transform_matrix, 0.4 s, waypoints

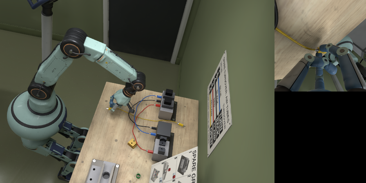R 338 -21 36, -48 -9 -87, -85 -19 49, 17, tips 0 28 100, 10 1 143, -12 3 144. Camera 453 -812 1137, 1 65 -76, 99 10 10
matrix: 0.209 -0.853 -0.478 0.338 -0.978 -0.188 -0.093 -0.021 -0.010 0.487 -0.874 0.036; gripper: 0.017; thumb: 0.000 0.028 0.100; index: 0.010 0.001 0.143; middle: -0.012 0.003 0.144

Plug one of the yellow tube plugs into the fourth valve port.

matrix: 0.204 -0.852 -0.482 0.282 -0.979 -0.180 -0.096 -0.049 -0.005 0.491 -0.871 0.053; gripper: 0.002; index: -0.009 0.000 0.132; middle: 0.007 -0.001 0.133
